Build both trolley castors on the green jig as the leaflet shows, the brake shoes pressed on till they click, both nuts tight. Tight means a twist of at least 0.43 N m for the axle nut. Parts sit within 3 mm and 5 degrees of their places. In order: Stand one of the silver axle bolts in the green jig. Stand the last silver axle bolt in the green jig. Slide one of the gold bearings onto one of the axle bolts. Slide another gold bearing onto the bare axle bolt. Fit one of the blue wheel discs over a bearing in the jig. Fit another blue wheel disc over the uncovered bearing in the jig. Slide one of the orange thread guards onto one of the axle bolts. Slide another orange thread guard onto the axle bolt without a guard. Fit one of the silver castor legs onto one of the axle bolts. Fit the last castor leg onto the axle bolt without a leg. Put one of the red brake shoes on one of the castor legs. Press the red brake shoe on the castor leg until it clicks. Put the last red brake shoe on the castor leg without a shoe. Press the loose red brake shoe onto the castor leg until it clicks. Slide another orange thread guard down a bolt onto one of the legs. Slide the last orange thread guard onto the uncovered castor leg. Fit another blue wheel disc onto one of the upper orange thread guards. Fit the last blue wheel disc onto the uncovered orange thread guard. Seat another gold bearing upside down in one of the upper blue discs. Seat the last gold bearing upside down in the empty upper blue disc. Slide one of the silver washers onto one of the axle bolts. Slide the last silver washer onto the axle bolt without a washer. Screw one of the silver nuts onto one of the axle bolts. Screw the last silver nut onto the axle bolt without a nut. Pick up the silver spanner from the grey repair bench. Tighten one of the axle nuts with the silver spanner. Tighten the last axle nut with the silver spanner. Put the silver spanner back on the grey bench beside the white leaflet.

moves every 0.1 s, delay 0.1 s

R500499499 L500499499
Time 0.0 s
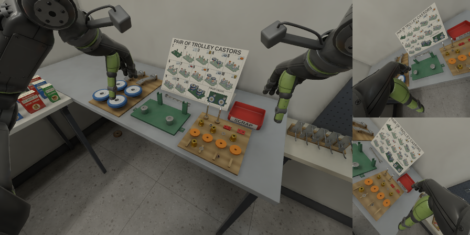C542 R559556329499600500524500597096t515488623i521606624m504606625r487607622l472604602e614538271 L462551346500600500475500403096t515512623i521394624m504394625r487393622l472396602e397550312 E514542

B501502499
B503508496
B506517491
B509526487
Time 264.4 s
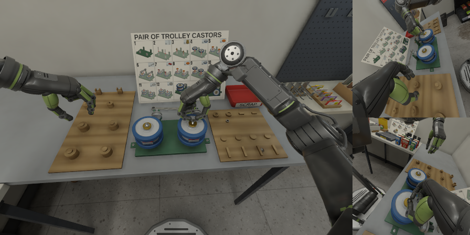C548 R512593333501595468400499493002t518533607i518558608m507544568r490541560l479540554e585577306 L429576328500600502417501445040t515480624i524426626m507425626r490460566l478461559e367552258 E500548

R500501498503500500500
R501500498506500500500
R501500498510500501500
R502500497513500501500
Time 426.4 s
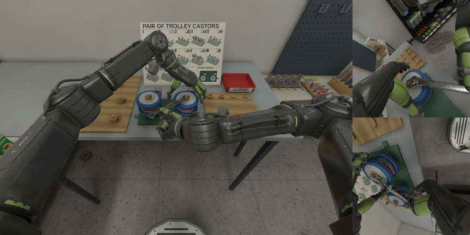C548 R487592341440500580499600499000t515540624i523554626m507553626r490542556l478541551e586562309 L507596366501600500402501519096t515519619i521387620m504386621r487386618l472389598e438560317 E500548

R496493498501514498500 L499471498
R496495504501521498500 L498468498
R496499511502526498500 L494471496500499500500e497481502
R496502516502529497500 L487476493500497500500e486488500
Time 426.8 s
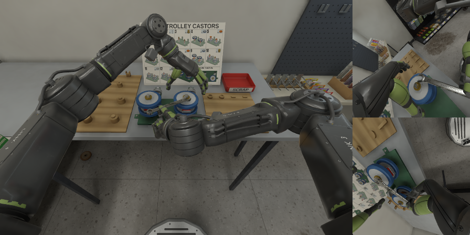C548 R486590343460501591501600499000t515540624i523554626m507553626r490542556l478541551e575562313 L507584366501600500402501519096t515519619i521387620m504386621r487386618l472389597e439555317 E500548

R495503519502529497500 L471483487500494500500e465499496
R495504521502528497500 L455488480500492500500e446507489
R496507520501522498500 L446491476500490500500e437506482
R498508517501515499500 L444491474500489499500
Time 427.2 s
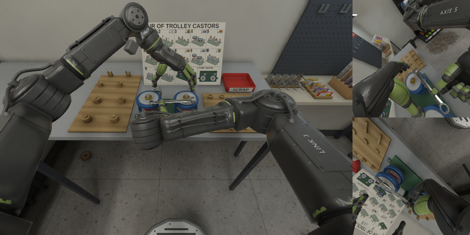C548 R486592352500500600506600500000t515540624i523554626m507553626r490542556l478541551e555564316 L493577360501600501400501509096t515519619i521387620m504386621r487386618l472389597e424553315 E500548

R501508509501507499500 L445491474499489500500
R502508502 L446491474499490500500
R502506500t500521491i498488495m498490495 L446491474499490500500
R501504500 L445491475499489500500e455499462
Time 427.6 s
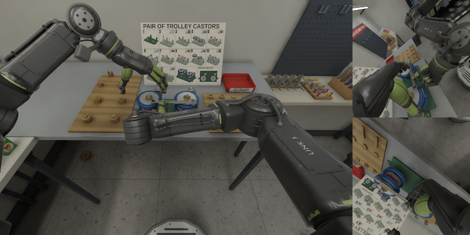C548 R486596356509499600507600500000t515540624i523554626m507553626r490542556l478541551e549566315 L469574349501600501400502493096t515519619i521387620m504386621r487386618l472389597e399555303 E500548

L445491475499489501500e459495460
L445490475499489501500e462495456
L447490475499490501500
L452490478500491500500
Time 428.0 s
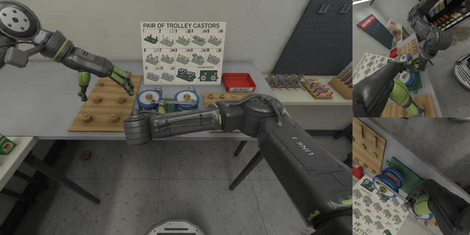C548 R486596356509499600507600500000t515540624i523554626m506553626r490542556l478541551e549567316 L445569339501600501403501476096t515519619i521387620m504386621r487386618l472389597e380554285 E500548

L464494483499493500500
R502499499 L476495488499495501500
L489497494
hold
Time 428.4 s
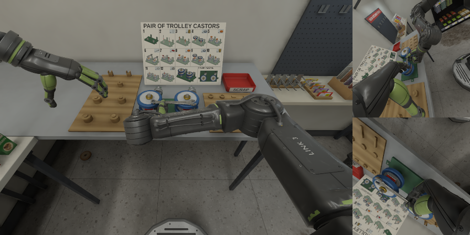C548 R487596356509499600507600500000t515540624i523554626m506553626r490542556l478541551e550567316 L430567333501600501406501467096t515520619i521387620m504386621r487386618l472389597e372553271 E500548

L501499500500500500500
hold
hold
hold
R502499499 L502499499
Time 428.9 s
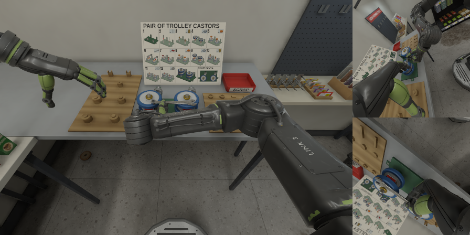C548 R487596356509499600507600500000t515540624i523554626m506553626r490542556l478541551e550567316 L430567333501600501406501467096t515520619i521387620m504386621r487386618l472389597e372553270 E500548

L503499499
Rt499521491
hold
hold
R502499500500499500500
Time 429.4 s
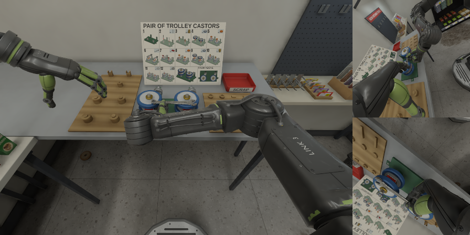C548 R487596356509499600507600500000t515540624i523554626m506553626r490542556l478541551e550567316 L430568333501600501406501467096t515520619i521387620m504386621r487386618l472389597e372553271 E500548

R502499500500498500500t499516494i499491496m500493496
R502499500500498500500t500505498i500497499m500498499
Rt500499500i500501500m500501500
Rt500497500i500503500m500503500
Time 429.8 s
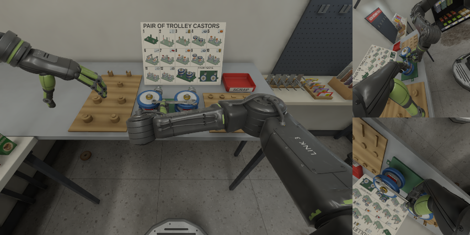C548 R487596357507499600507600500000t515538624i523554626m506553626r490542556l478541551e551566316 L430568333501600501406501467096t515520619i521387620m504386621r487386618l472389597e372553271 E500548

Rt500496500i499505500m500505500
Rt500493500i500508500m500508500r500500503l500499502
Rt500496500i500505500m500506500r500499504l500498505
Rr500500505l500499504
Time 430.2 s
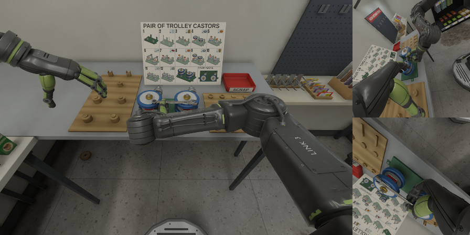C548 R487596357507499600507600500013t515533624i523561626m506560626r490542558l478541553e551566316 L430568333501600501406501467096t515520619i521387620m504386621r487386618l472389597e372553271 E500548

R501499498r500499504
R500500491r500500503l500500502
R500501484i501499500
R500501482r500500502l500500502
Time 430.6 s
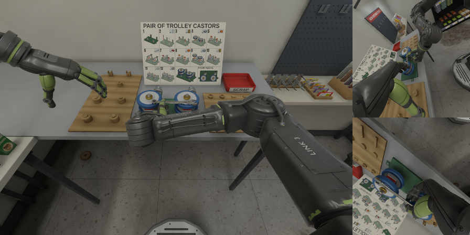C548 R487597354507499600507600500015t515532624i523562626m506562626r490541563l478540557e551567316 L430568333501600501406501467096t515520619i521387620m504386621r487386618l472389597e372553271 E500548

R500501484
R501501490r500500502l501500501
R501500496r500499501l501500501
Rr500499501
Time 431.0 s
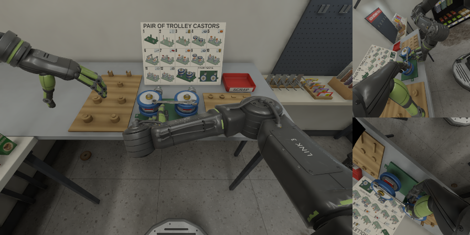C548 R487597349507499600507600500015t515532624i524561626m506562626r490541565l478540558e550568315 L430567333501600501406501467096t515520619i521387620m504386621r487386618l472389597e372553271 E500548

Rr500499501l500499501
R502498498500501500500
R508496496496505501500
R515493495492509501500e502495501
R526489493487516503500e506481504
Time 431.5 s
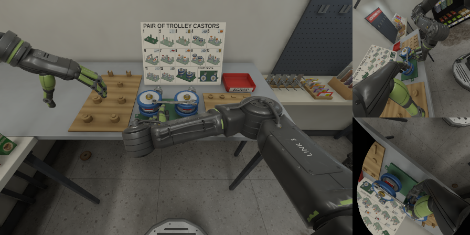C548 R488597349510501600507600498015t515532624i524561626m506562626r490540566l478539560e550568315 L430568333501600501406501467096t515520619i521387620m504386621r487386618l472389597e372553271 E500548

R534486492483521504500e510471505
R537484491482524506500e515470504
R538483491482525508500e520469502
R538484492482524510500e527467500 Le500499501
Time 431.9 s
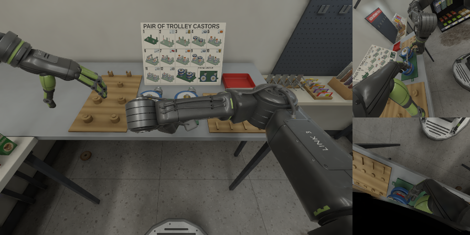C548 R502593345536525590497597475015t515532624i524561626m506562626r490540566l478539560e555559317 L431568333501600501406501467096t515520619i521387620m504386621r487386618l472389597e372553271 E500548

R539484493483524511500e534467497 L503498499500499500500
R540485492484525512500e538468493 L511500497500495500500
R540482493486525514500e541467489 L521498496501490500500
R541484493487525515500e545470484 L534501494500483500500
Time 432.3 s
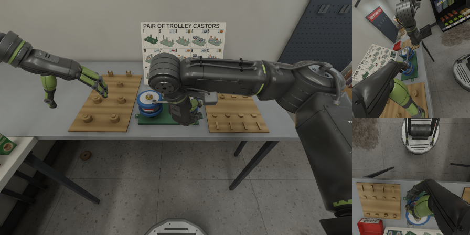C548 R519588341558552563471585457015t515532624i524561626m506562626r490540566l478539560e569544316 L432568332501600501407501464096t515520619i521387620m504386621r487386618l472389597e372552270 E500548

R542484493488524516500e548479480 L545502494500478500500
R542485492489524518500e548493478 L550504493500475500500
R542485493491524518500 L550503493500474500500
R543485493493524518500 L550503493500474500500
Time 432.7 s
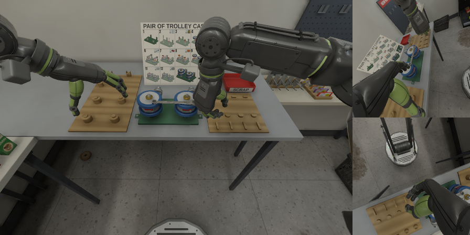C548 R536582337559575530437566460015t515532624i524561626m506562626r490540566l478539560e589536307 L449569331500600501422500438096t515520619i522387620m504386621r487386618l472389597e374551276 E500548

R543486492495524519500 L550503493500475500500
R543486491496524519500 L550503493500475500500
R543486491498524519500 L550502493500474500500
R543486490500524520500 L549503493500474500500
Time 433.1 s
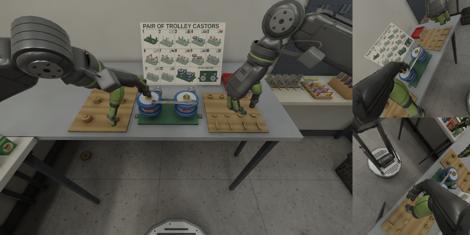C548 R553577333542591504411542483015t515532624i524561626m506562626r490540566l478539560e610540293 L470571328499600500451500413096t515520619i522387620m504386621r487386618l472389597e387547293 E500548

R544487489501523520500 L549503492500474500500e564479540
R542487489503522518500 L547503492500475500500e564467529
R538488490504521516500 L543503493501477500500e561458517
R528491492504517512500 L531502495501482500500e548464507
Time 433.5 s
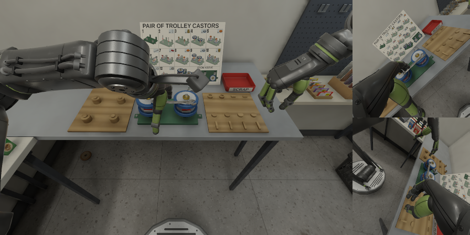C548 R571571328513599496402514517015t515532624i524561626m506562626r490540566l478539560e625545270 L491573325498600500487500401096t515520619i522387620m504386621r487386618l472389597e413537310 E500548

R517494494503511508500 L519501497500488499500e531476501
R506496497 L507500499e516488499
R500498500501501501500
R498499500 L498499499500500500500
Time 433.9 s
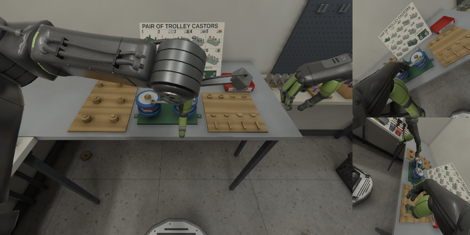C548 R579569327499600499406499534015t515532624i524561626m506562626r490540566l478539560e629547258 L501574325498600501506501400096t515520619i522387620m504386621r487386618l472389597e426526312 E500548

hold
L501499498
hold
hold
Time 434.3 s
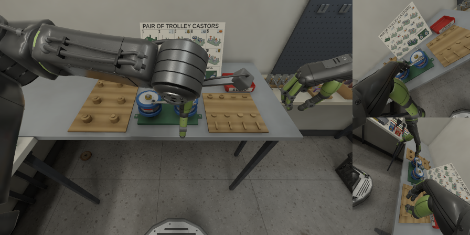C548 R579569327499600500406499535015t515532624i524561626m506562626r490540566l478539560e630547257 L501574324498600501506501400096t515520619i522387620m504386621r487386618l472389597e427526312 E500548

L497499500
R497499499
R497499499 L498500499
hold
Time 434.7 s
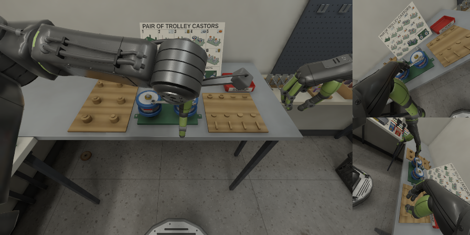C548 R579569327499600500406499534015t515532624i524561626m506562626r490540566l478539560e629547258 L501574325498600501506501400096t515520619i522387620m504386621r487386618l472389597e427526312 E500548

hold
hold
Li499500500m500501500
Lt500498501i498502501m499517502r500508502l500502501
Lt500495503i496505503m500547491r500541500l502522509
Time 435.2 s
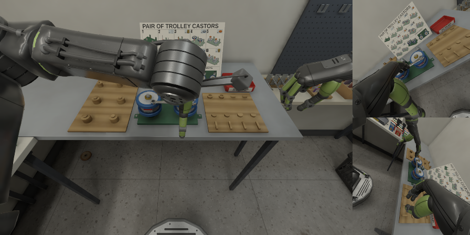C548 R579569327499600500406499534015t515532624i524561626m506562626r490540566l478539560e629547258 L501574324498600501506501400096t515520619i521387620m504387621r487386618l472389597e427526312 E500548

Lt500494504i495506504m501560469r501568475l505554503
Lt500493504m502546456r502557454l507566474
Lt500497501m502521466r501528453l504544455
Li499501500m501506484r501506476
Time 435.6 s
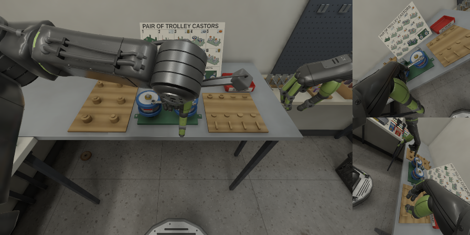C548 R579569327499600500406499534015t515532624i524561626m506562626r490540566l478539560e629547258 L501574324498600501506501400074t515513623i516394624m505453584r489458583l478457587e427526312 E500548

Lm500502494r501501495l501500484
Lr500500498
Lt500499501m500500499r500500498 B503501499
Ll500500499 B513505496
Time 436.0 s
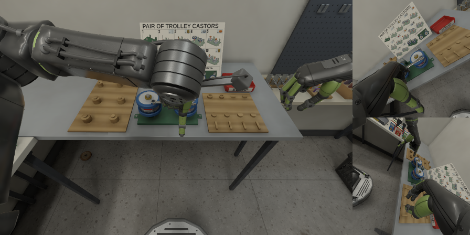C548 R579569327499600500406499534015t515532624i524561626m506562626r490540566l478539560e629547258 L501574324498600501506501400071t515513622i515398625m506457574r490460569l479461561e427526312 E500548

Lr500500498 B526510493
B538514489
R496500507499500499500 B546517487
B550519487
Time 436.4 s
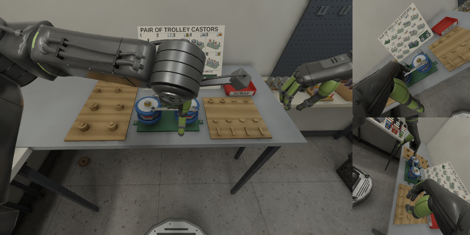C548 R578569327499600500406499534015t515532624i524561626m506562626r490540566l478539560e630547258 L500574325498600501506501400070t515512623i515398625m506456574r490460567l479461560e427526311 E500548

B548518487
B541515488
L501497495 B531511491
B518507495
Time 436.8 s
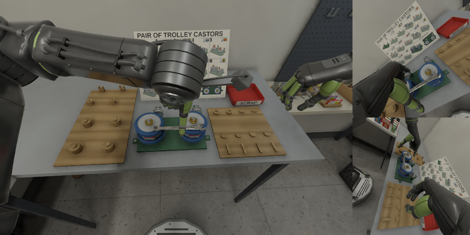C548 R579569326500600499406500535015t515532624i524561626m506562626r490540566l478539560e631547255 L501574324498600500506500400070t515512623i515398625m506456574r490460567l479461560e428526308 E500548

R500498495
hold
hold
hold
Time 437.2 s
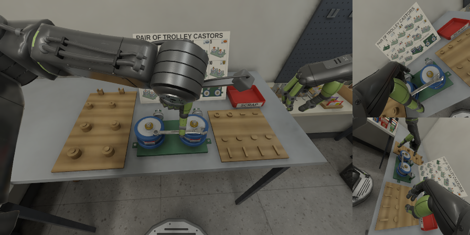C548 R579569326499600500406500535015t515532624i524561626m506562626r490540566l478539560e630547257 L501573324498600501506501400070t515512623i515398625m506456574r490460567l479461560e427525312 E500548

hold
hold
R499499499
hold
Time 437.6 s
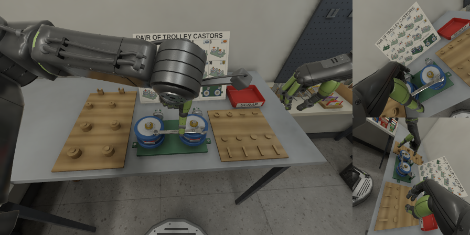C548 R578569327500600499406500535015t515532624i524561626m506562626r490540566l478539560e629547258 L501574325498600501506501400070t515512623i515398625m506456574r490460567l479461560e427526312 E500548

hold
hold
hold
hold
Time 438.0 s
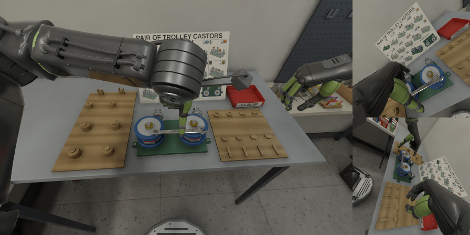C548 R579569327499600500406500535015t515532624i524561626m506562626r490540566l478539560e629547258 L501574324498600501506501400070t515512623i515398625m506456574r490460567l479461560e427526312 E500548

hold
L499502499t500498501i500501501
L499514500t500485501i500512501
L499527502t500489501
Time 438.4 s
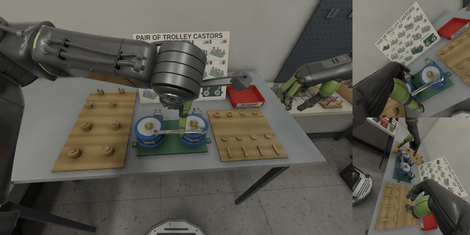C548 R579569327500600499406500535015t515532624i524561626m506562626r490540566l478539560e629547258 L501575325498600501506501400068t515510624i515399625m506456574r490460567l479461560e427526312 E500548

L499531503500501499500t500490499i500511494
L499527503t500493495i500509488
L499516501t500489488i500511483
Lt501488484i501510488
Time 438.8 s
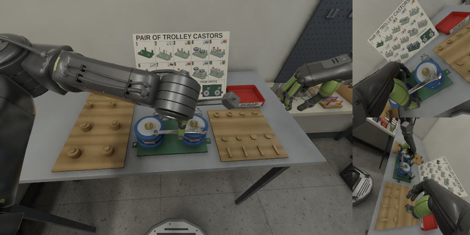C548 R579569327500600499406500535015t515532624i524561626m506562626r490540566l478539560e629547258 L501587326499600500505501400042t515494622i515418617m506456574r490460567l479461560e427533314 E500548

Lt501490487i501510494
Lt501488493i501509499
Lt501490498i501505500
Lt500496500i500504500
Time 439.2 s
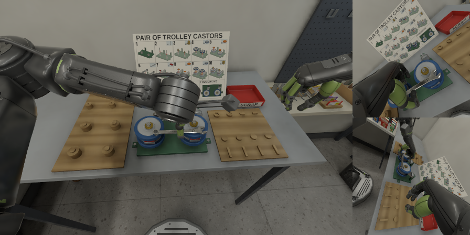C548 R579569326500600500406500535015t515532624i524561626m506562626r490540566l478539560e629547258 L501588326499600501505501400020t517479607i517430608m506456574r490460567l479461560e427534314 E500548

hold
Lt500501500i500502500
Lt500498500
Lt501497500
L499502499t500499499i500502499
